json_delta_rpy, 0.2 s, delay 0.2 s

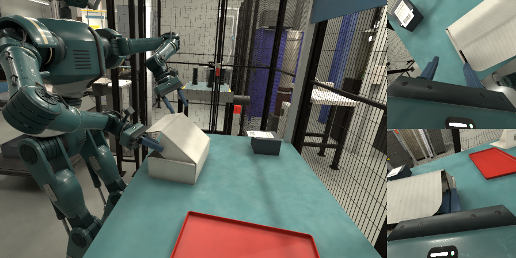R 453 -132 117, 95 0 -32, 0 -100 0, 2. L 435 126 193, 53 -1 -85, -62 -69 -37, 60. Base. Camera 720 -799 442, -21 92 -34, 97 24 5

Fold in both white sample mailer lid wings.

{"right": {"grip": 0.00}, "left": {"position": {"x": 3.9, "y": -22.1, "z": 4.1}, "rotation": {"roll": 3.6, "pitch": 2.5, "yaw": -7.1}}}
